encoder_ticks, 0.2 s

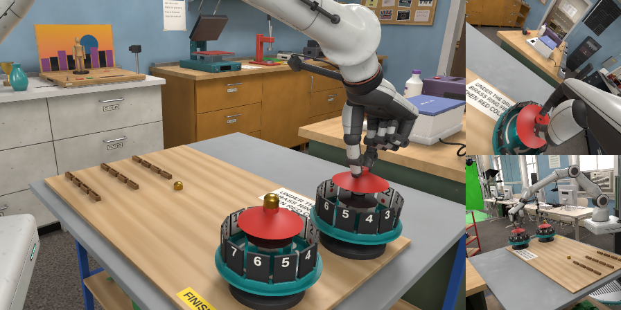R joints 0 35 78 17 39 -52, 808 79 191, 3 0 -100, 91 41 3, 9, tips 22 44 176, 22 86 178, 10 64 89, -14 61 79, -31 59 72. Torso joints 518. Base. Camera 335 -515 465, 29 89 -34, 95 -31 2
2045,2445,2939,2240,2491,1451,9,22,44,176,22,86,178,10,64,89,-14,61,79,-31,59,72,518,0,0,2048

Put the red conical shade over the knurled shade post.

2045,2449,2941,2245,2485,1447,0,23,56,173,23,76,175,9,64,89,-14,61,79,-31,59,73,518,0,0,2048
